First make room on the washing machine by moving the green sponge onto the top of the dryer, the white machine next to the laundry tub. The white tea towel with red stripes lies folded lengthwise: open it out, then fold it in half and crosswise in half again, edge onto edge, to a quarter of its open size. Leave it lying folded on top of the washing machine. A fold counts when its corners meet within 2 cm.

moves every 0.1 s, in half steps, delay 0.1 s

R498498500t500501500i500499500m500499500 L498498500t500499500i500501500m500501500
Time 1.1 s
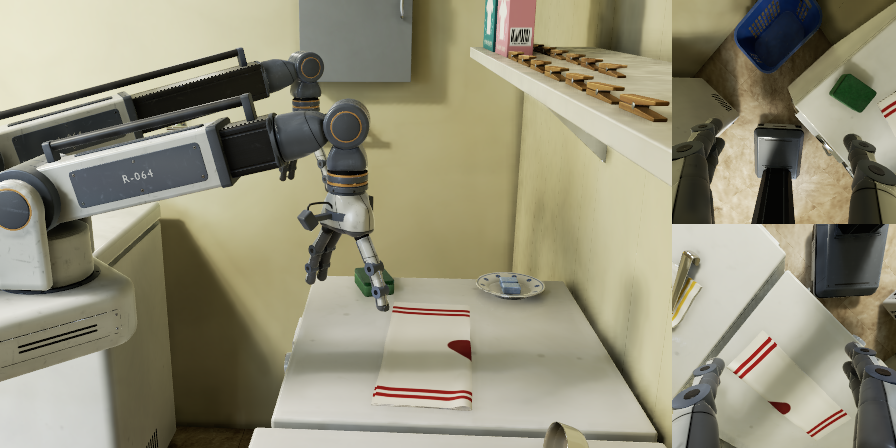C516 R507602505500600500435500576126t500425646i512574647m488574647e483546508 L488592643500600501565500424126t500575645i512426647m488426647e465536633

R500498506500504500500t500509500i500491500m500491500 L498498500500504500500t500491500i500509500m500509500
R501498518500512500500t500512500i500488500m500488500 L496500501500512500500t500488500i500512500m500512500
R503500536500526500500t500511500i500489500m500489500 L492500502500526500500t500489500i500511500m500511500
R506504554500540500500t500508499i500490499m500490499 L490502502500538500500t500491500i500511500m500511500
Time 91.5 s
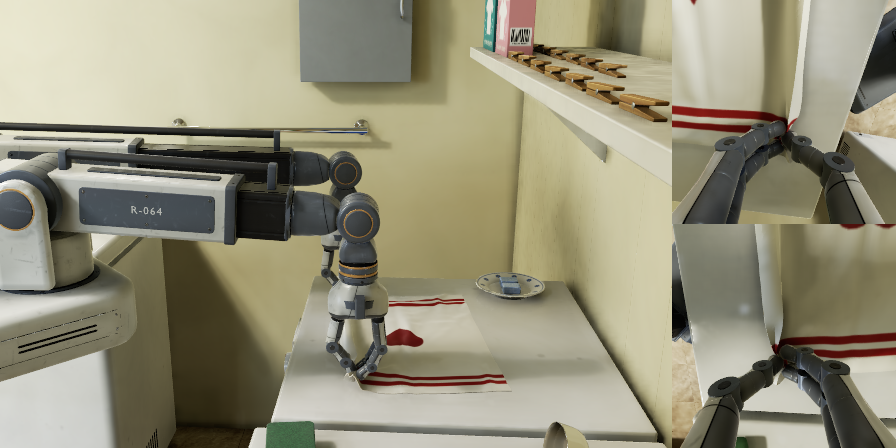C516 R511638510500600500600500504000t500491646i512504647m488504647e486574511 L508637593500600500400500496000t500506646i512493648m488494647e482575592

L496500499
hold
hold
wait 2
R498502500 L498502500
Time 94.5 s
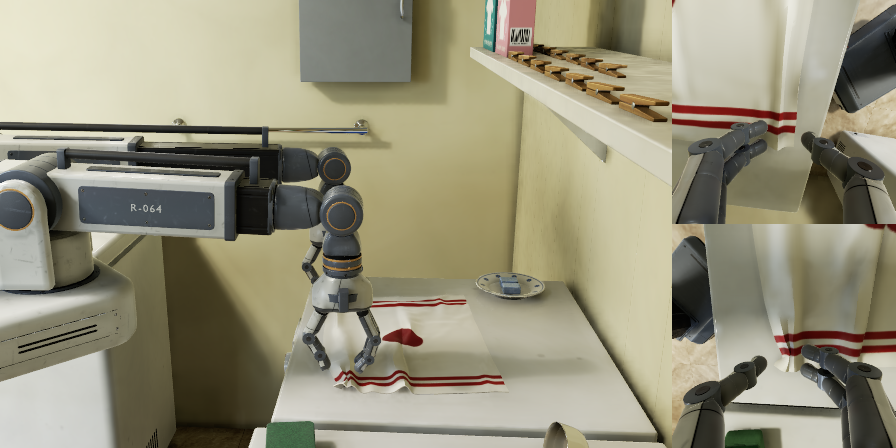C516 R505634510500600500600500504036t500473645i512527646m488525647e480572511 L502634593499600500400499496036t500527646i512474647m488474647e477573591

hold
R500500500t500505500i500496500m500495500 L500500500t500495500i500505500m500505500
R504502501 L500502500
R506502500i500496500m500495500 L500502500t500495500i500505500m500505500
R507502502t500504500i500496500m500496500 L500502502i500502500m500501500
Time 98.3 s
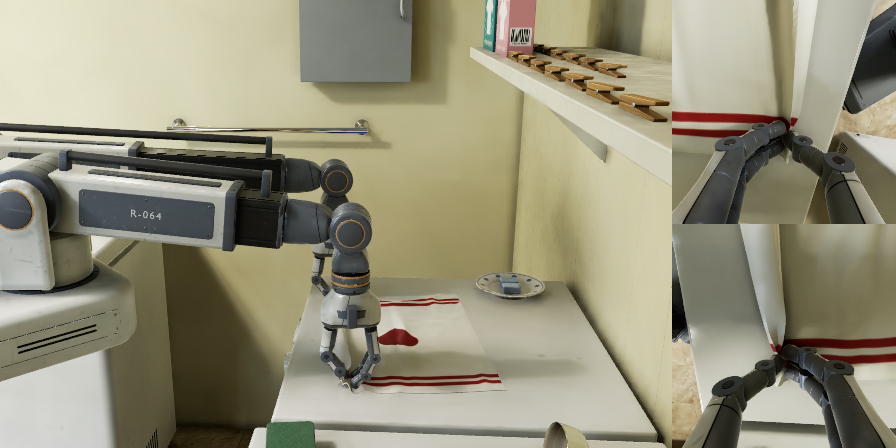C516 R509641510500600500600500504000t500493646i512507647m488506647e484577512 L503640593499600500400499496000t500507647i512494647m488494647e478578592

R500494500 L502494500
R502484500 L504484501
R504464501 L505464503
R503446503 L503446505
R498430509 L500432508
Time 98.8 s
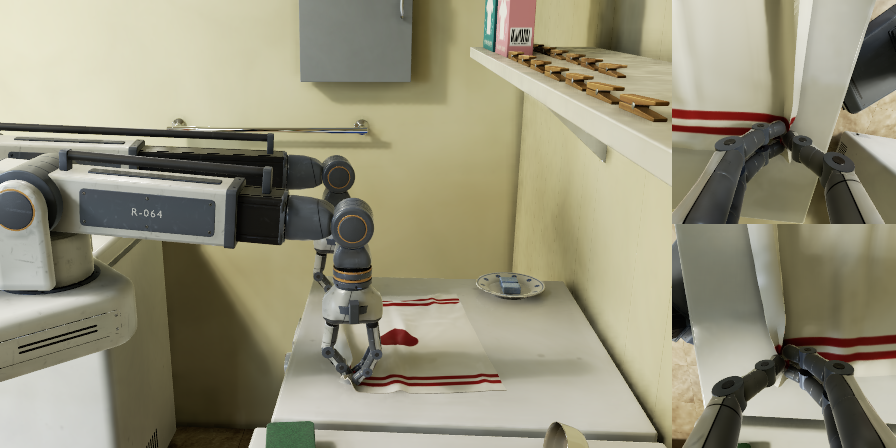C516 R509638510500600500600500504000t500493646i512507647m488506647e484575512 L504637594499600500400499496000t500506647i512493647m488494647e479575592

R493420512 L497422511
R486412516 L489414515
R482408517 L486410516
R480408518 L486408518
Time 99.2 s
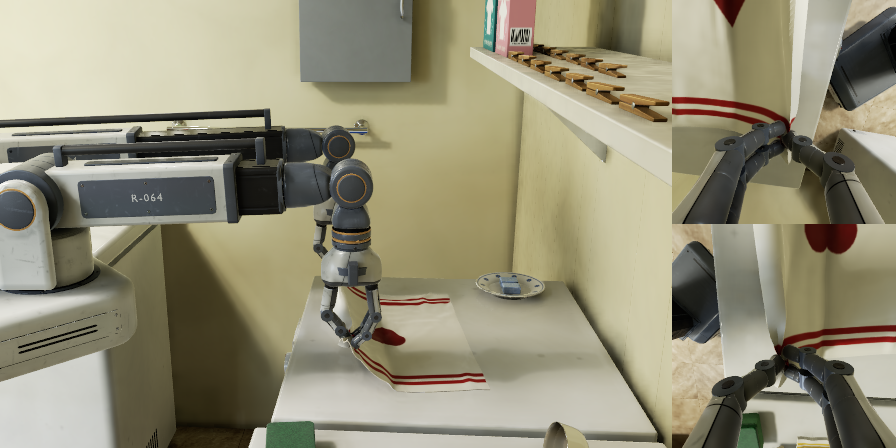C516 R508622512500600500600500504000t500493646i512507647m488506647e483562513 L504622596499600500400499496000t500506647i512493648m488494647e479562594

R479408516 L486408518
R481408515 L486410518
R482410517501500498500 L487410516
R484414517501500496500 L487414516
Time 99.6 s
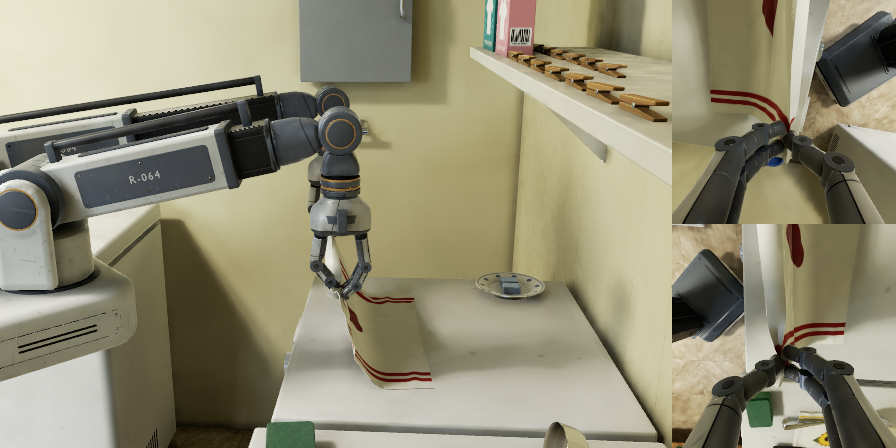C516 R505603516500600500600500504000t500493646i512507647m488506647e480547516 L501603599500600500400500495000t500506647i512493648m488494647e476546597

R485420514500500494500 L489420513
R486424512500500492500 L489426513
R488428511501500489500 L491428513
R490436511501500489500 L492434510
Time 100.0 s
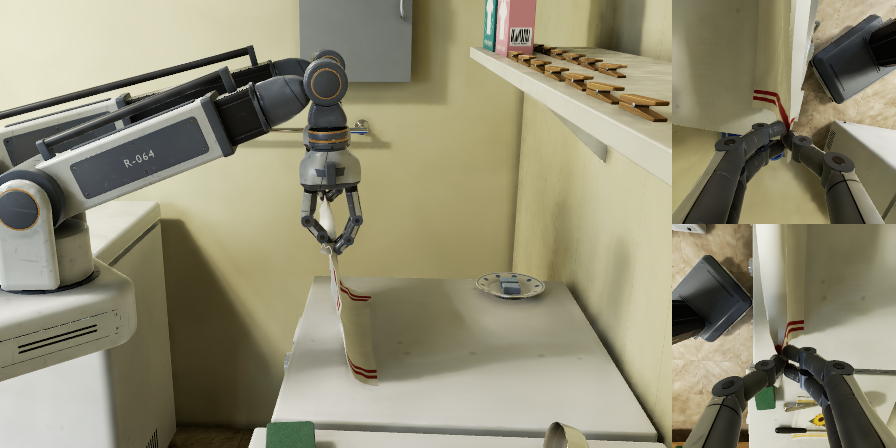C516 R502586519505600500600495504000t500493646i512507647m488506647e475534518 L499587602499600500400499495000t500506647i512493648m488494647e475532599

R492446508500500492500 L494444508
R493462506500500494500 L495464505
R497480503 L497480505
R504502501500500502500 L504502501
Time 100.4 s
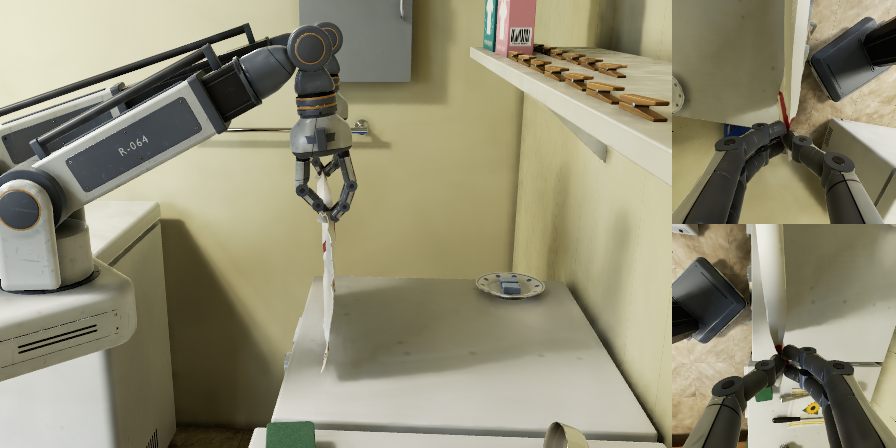C516 R501575521512599501599488504000t500493646i512507647m488506647e471526519 L498575604499600500400499495000t500506647i512493648m488494647e474522601

R516518500500500508500 L515518500501500498500
R533534502499500513500 L529536501502500493500
R548544502500500515500 L544546501501500487500
R561550503499500511500 L556552502501500481500
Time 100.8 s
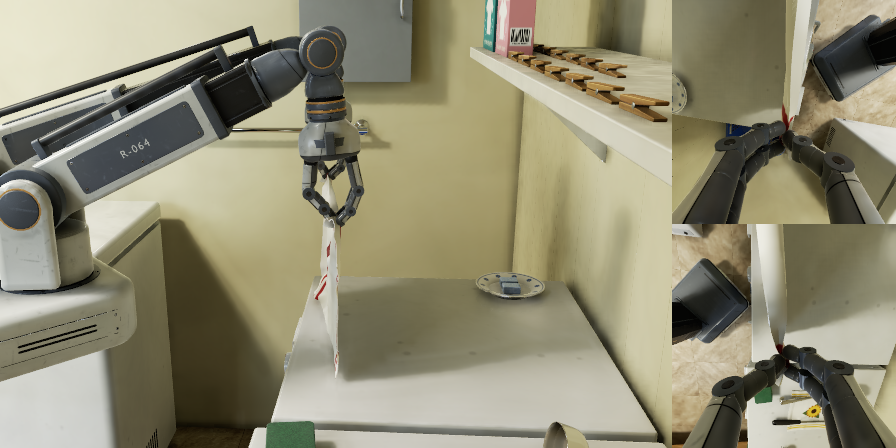C516 R506580521505600500600495504000t500493646i512507647m488506647e481530520 L502580604502600501400502495000t500506647i512493648m488494647e478528601

R568552501500500506500 L565552502502500477500
R571552503499500504500 L566554502503500472500
R571554503 L566556502505500470500
R567558504 L565560502505500470500
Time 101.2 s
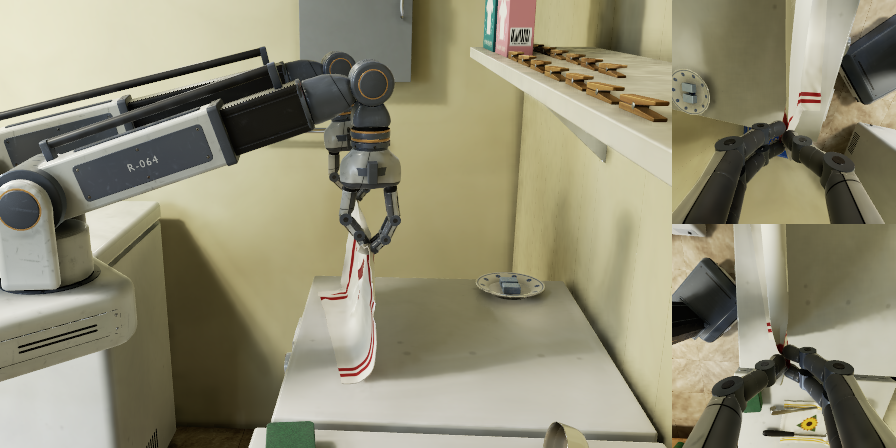C516 R518590521500600500600500504000t500493646i512507647m488506647e494536521 L515590605516599502401516496000t500506647i512493648m488494647e481536600

R565560502 L563562503503500472500
R560562501 L556564502502500475500
R550564502 L548564502502500477500
R525564502 L523564500
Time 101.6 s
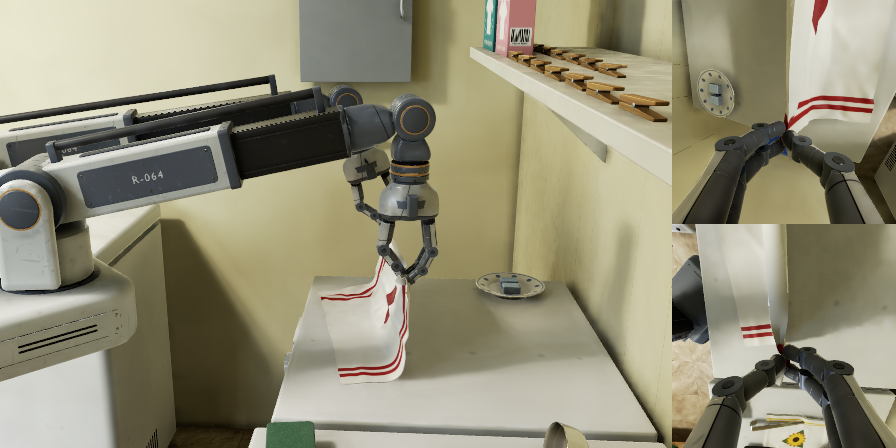C516 R534605522499600500600501504000t500493646i512507647m488506647e511550521 L530606606536593505407536496000t500506647i512493648m488494647e484554599

R498562500 L496564501500500500500
R469560500 L471560499499500513500
R450554498 L454554499497500519500
R442546498 L446546499496500524500
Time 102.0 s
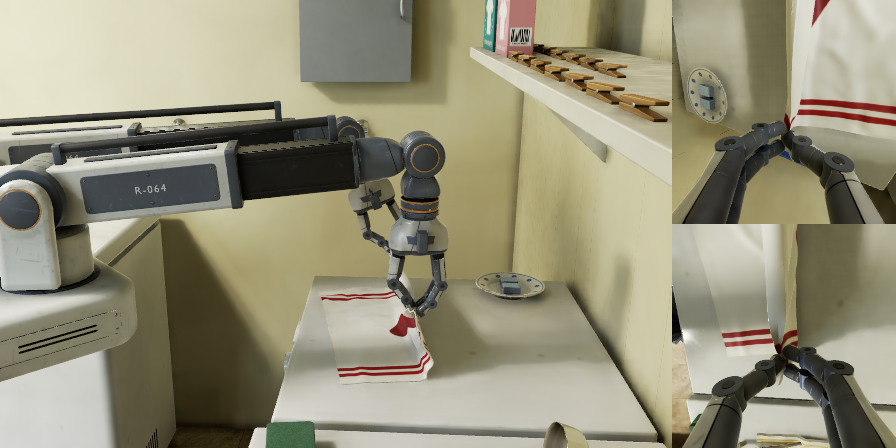C516 R534618522500600500600500504000t500493646i512507647m488506647e509558521 L531618606536593505407536496000t500506647i512493648m488494647e484562599

R446538497 L446538499496500526500
R456528499 L458526498499500521500
R471516499 L471516499500500515500
R484506500 L484506500
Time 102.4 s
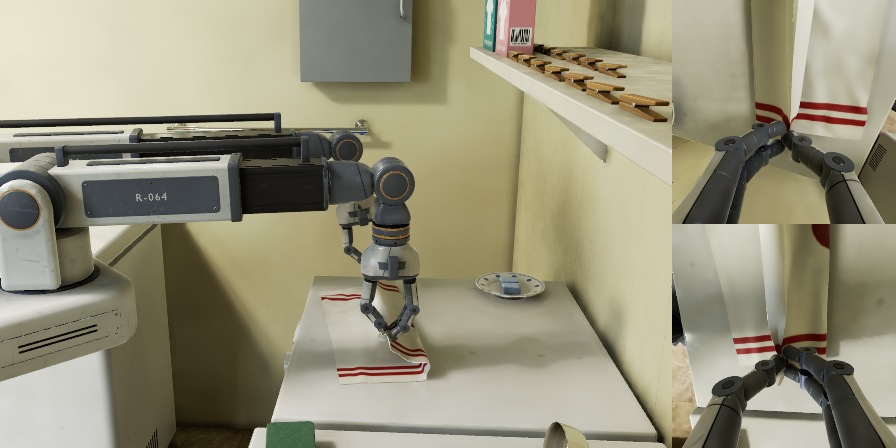C516 R523627522500600500600500504000t500493646i512507647m488506647e497566521 L520627605519598503402519496000t500506647i512493648m488494647e483568600

L494500501499500502500
hold
hold
hold
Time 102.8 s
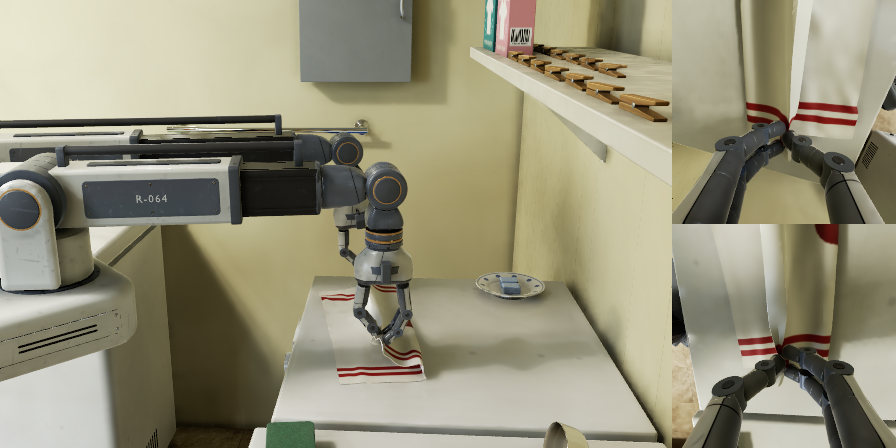C516 R522628522500600500600500504000t500493646i512507647m488506647e497567521 L519628605517599502402517496000t500506647i512493648m488494647e483568601

hold
R498496500
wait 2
R493502498 L489502497499500504500
R488508495500498500500 L478508495499498511500
R482516492500496500500 L469516491498496517500
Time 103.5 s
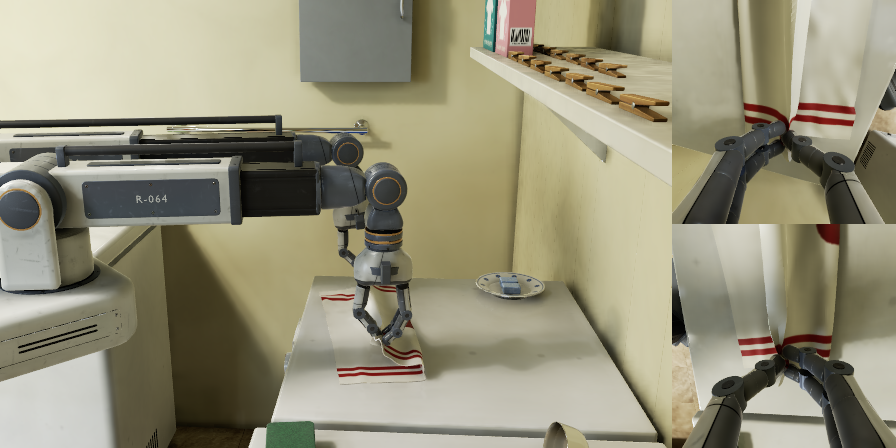C516 R521628521500600500600500504000t500493646i512507647m488506647e496567521 L517629605515599502401515495000t500506647i512493648m488494647e483568600

R477522489500494500500 L462520489497494519500
R473524490 L460522489496496517500
R473522492500496500500 L461522493498496515500
R474522496 L468522496
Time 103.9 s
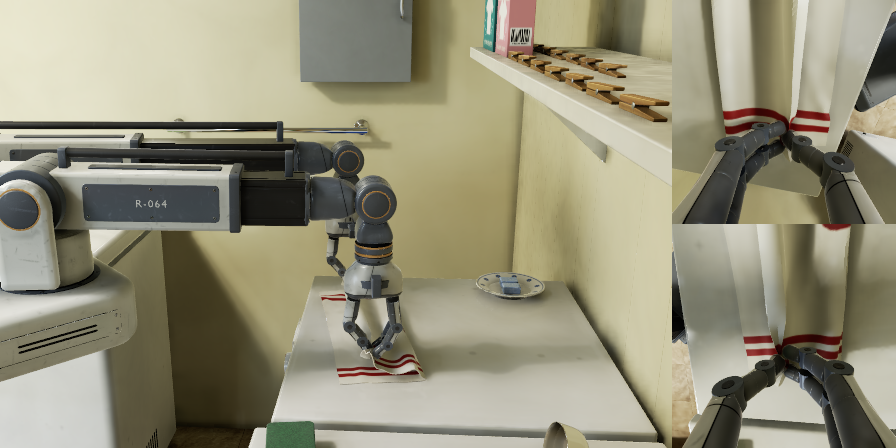C516 R516634519500600500600500508000t500493646i512507647m488506647e491572519 L509634603501600500400501492000t500506647i512493648m488494647e483573600

R477520498 L475520498
R484518500 L484516500
R494518500 L492514500
R500514500 L500512500
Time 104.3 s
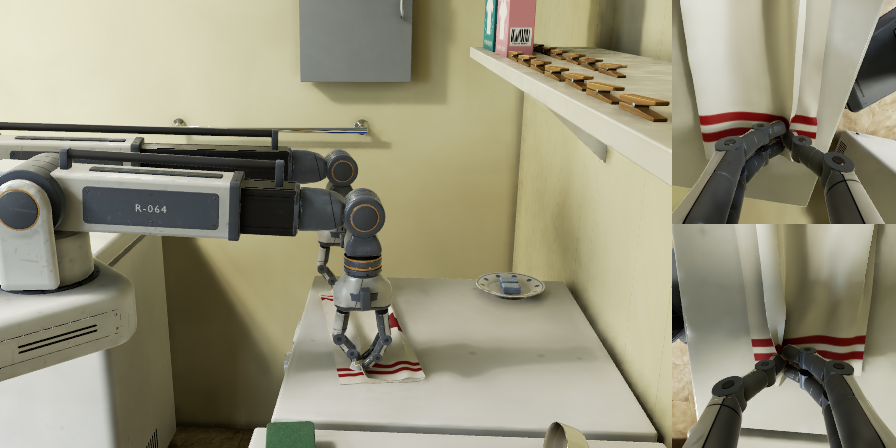C516 R513638519500600500600500509000t500493646i512507647m488506647e488575519 L505638602500600500400500491000t500506647i512493648m488494647e481576599

R502508500 L502508500
hold
R498500500
hold
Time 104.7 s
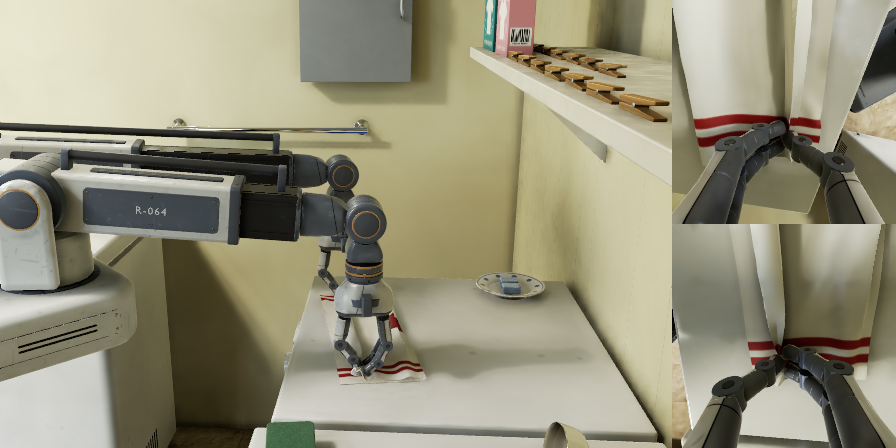C516 R514640519500600500600500508000t500493646i512507647m488506647e489577519 L506640602500600500400500491000t500506647i512493648m488494647e481577599

hold
R492496500t500510496 L492496502
R486496502t500506497i500496498m500496498 L488496501t500495497i500504498m500503498
R485496500t500498499i500503499m500503499 L485498500t500503498i500497499m500497499
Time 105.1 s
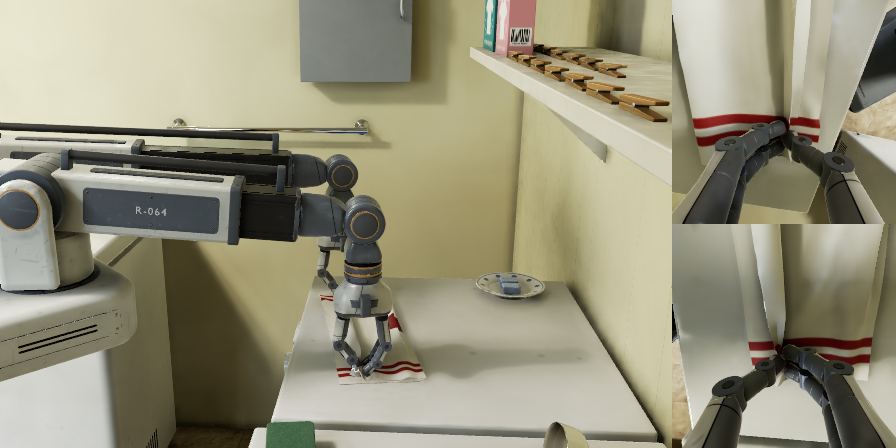C516 R513640519500600500600500508000t500493646i512507647m488506647e489577519 L505640602500600500400500491000t500506647i512493648m488494647e481577599

R487498499i500501499m500502499 L487498499t500502499i500499499m500499500
R490498501t500489499i500510499m500510499 L490498501t500511499i500490499m500490500
R492498500t500494500i500504500m500505500 L492496500t500505500i500496500m500495500
R492496500t500489500i500510500m500510500 L492496500t500511500i500490500m500489500
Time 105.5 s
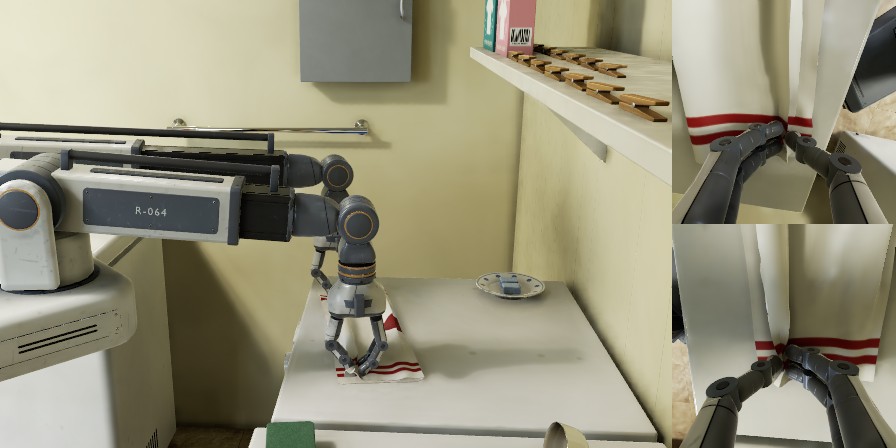C516 R511640519500600500600500509006t500488645i512511646m488511646e486577518 L503640602500600500400500491005t500512645i512489646m488490647e478577599

R492496500t500494500 L492496500
L494498500
R498496500 L496496501t500502500
R498484500 L498486500
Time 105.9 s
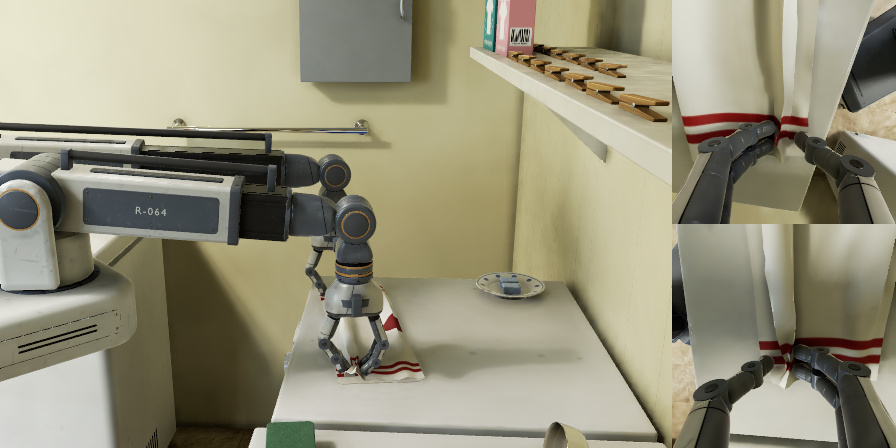C516 R510640519500600500600500509021t500480645i512518646m488518646e485577518 L502640602500600500400500491021t500520646i512482646m488481647e477577599

R498470500 L498472500
R498462500 L498466499
R498464499 L498468499
R498476499 L498478500
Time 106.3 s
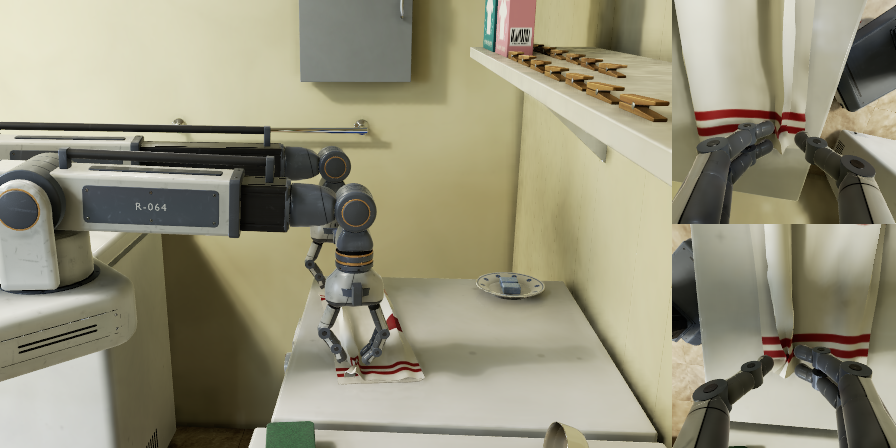C516 R510635519500600500600500509022t500480645i512519646m488519646e485573519 L502635602500600500400500491022t500520646i512481647m488481647e477574599

hold
hold
hold
R498506499 L501504504
R499512496 L504510507
